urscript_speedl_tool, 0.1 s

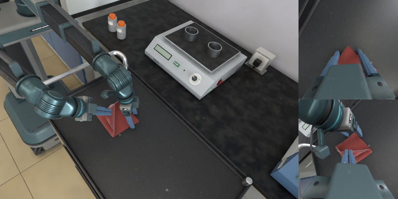R -91 653 421, 59 71 40, 5 46 -89, 2. L 11 716 435, 24 97 -3, -12 0 -99, 59. Camera 1580, 9 79 60, 99 -11 0

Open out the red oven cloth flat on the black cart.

speedl(in_tool([0.000, 0.000, 0.000, 0.00, 0.00, 0.00]), a=5) # right
rq_move(255) # right
speedl(in_tool([-0.001, 0.001, 0.000, 0.03, 0.07, 0.00]), a=5) # left
rq_move(86) # left
